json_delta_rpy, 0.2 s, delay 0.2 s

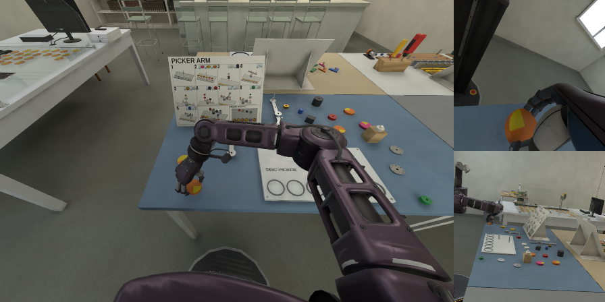R 325 165 57, 0 0 -100, -82 58 0, 45, tips 13 9 105, 20 67 105, 6 67 105, -8 34 48, -18 34 44. Base. Camera 126 14 513, 62 12 -78, 19 -98 0

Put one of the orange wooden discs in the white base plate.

{"arm": {"position": {"x": 11.9, "y": -26.7, "z": 4.2}, "rotation": {"roll": 0.0, "pitch": -0.1, "yaw": -12.4}, "grip": 0.37}}
